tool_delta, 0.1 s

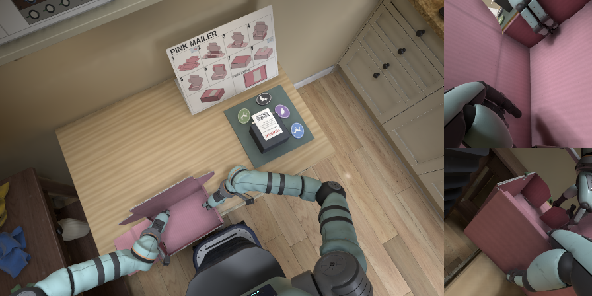R -29 1055 76, -7 100 -4, -87 -8 -48, 6, tips 13 43 103, 18 60 104, 4 62 104. L -219 1019 12, -20 98 9, -39 0 -92, 36, tips 12 -4 104, 12 -68 106, 5 -37 58. Base. Camera 1940, 0 96 27, 100 0 0

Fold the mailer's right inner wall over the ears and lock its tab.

R500500509501500500494t501510495i500496499m500499500 L499499501500500500498t500497501i500499500m500500503
